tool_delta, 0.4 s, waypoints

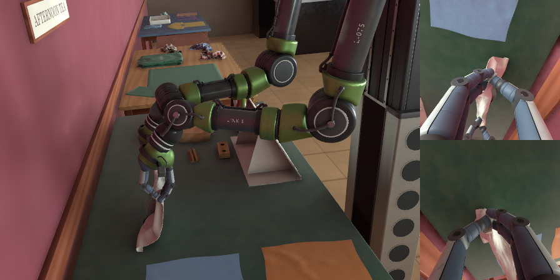R -197 590 1065, 6 100 -1, 99 -6 -10, 0, tips 0 -4 145, 12 1 146, -12 3 148. L -175 564 881, -7 100 2, -98 -6 -20, 0, tips 0 6 145, 12 -1 147, -12 -3 148. Base. Camera 743, -3 42 90, 100 7 0

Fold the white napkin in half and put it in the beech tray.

R503528532498500499501t500519489i500486493m500482491 L507469528496498499501t500480489i500517491m500518490 B500500500
